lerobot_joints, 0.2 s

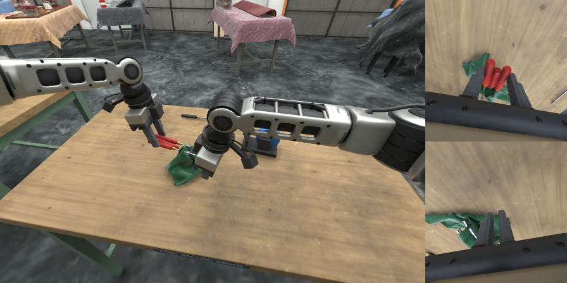R joints 79 17 -88 96 76 -78 10, 422 33 935, 8 19 -98, -94 34 -1, 10. L joints 97 37 -108 77 108 -72 -60, 528 189 959, -2 -18 -98, 99 -10 0, 41. Torso joints 447. Base. Camera 123 4 1326, 73 3 -68, 5 -100 0
{"right_j1.pos": 78.6, "right_j2.pos": 16.5, "right_j3.pos": -88.0, "right_j4.pos": 96.5, "right_j5.pos": 76.4, "right_j6.pos": -78.1, "right_j7.pos": 9.6, "right_grip.pos": 9, "left_j1.pos": 96.9, "left_j2.pos": 37.0, "left_j3.pos": -108.5, "left_j4.pos": 77.2, "left_j5.pos": 108.1, "left_j6.pos": -71.9, "left_j7.pos": -60.0, "left_grip.pos": 37, "t1.pos": 446.8, "forward.pos": 0.0, "left.pos": 0.0, "turn_left.pos": 0.0}

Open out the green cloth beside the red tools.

{"right_j1.pos": 80.1, "right_j2.pos": 19.0, "right_j3.pos": -88.2, "right_j4.pos": 96.4, "right_j5.pos": 79.7, "right_j6.pos": -81.6, "right_j7.pos": 1.4, "right_grip.pos": 9, "left_j1.pos": 96.7, "left_j2.pos": 38.2, "left_j3.pos": -108.6, "left_j4.pos": 78.5, "left_j5.pos": 109.1, "left_j6.pos": -70.5, "left_j7.pos": -58.9, "left_grip.pos": 31, "t1.pos": 447.8, "forward.pos": -0.1, "left.pos": 0.1, "turn_left.pos": 0.0}
